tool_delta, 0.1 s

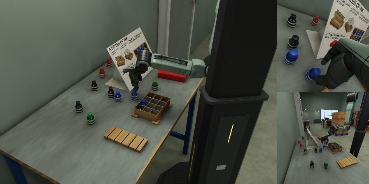R -30 751 1174, 0 100 0, -28 0 96, 20, tips 19 29 148, 20 84 150, 8 52 89, -14 48 80. Base. Camera 842, -1 56 83, 100 1 0

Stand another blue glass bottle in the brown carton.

R501500503500500500500t500500500i499500500m500500500r500500499 B500500500
